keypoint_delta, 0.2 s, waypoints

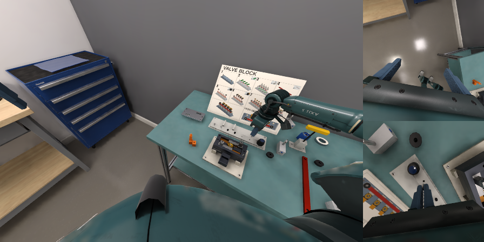R 367 477 390, 0 100 0, -79 0 -61, 4. L -460 185 217, -13 97 22, 87 0 50, 110. Base. Head -10 45. Camera 1394, 0 71 71, 100 0 0

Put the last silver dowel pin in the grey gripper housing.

R500478500496500497504500503 L500500500 B500500500
